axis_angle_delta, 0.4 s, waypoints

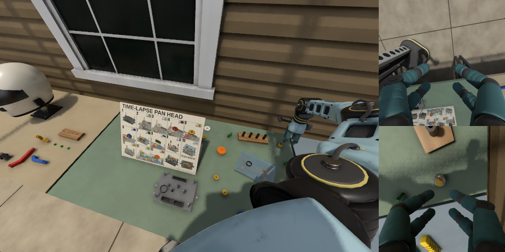R 230 -731 80, -13 -5 -99, 47 -88 -2, 23, tips 19 -20 131, 19 20 131, -19 20 131, -19 -20 131. L 236 470 372, 0 0 -100, 82 57 0, 40, tips 19 28 131, 19 -28 131, -19 -28 131, -19 27 131. Base. Head -30 48. Camera 120 -41 676, 58 -33 -74, -50 -87 0

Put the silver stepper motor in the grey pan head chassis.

right position: -0.1 0.5 -4.8; rotation: -0.39 -0.09 0.91 1.6; gripper: 2.4; thumb: 0.0 0.1 0.0; index: 0.0 0.0 0.0; middle: 0.0 0.0 0.0; ring: 0.0 -0.1 0.0
left position: 0.0 0.0 0.0; gripper: 4.0; thumb: 0.0 0.0 0.0; index: 0.0 0.0 0.0; middle: 0.0 0.0 0.0; ring: 0.0 0.1 0.0
base: 0.0 0.0 0.0
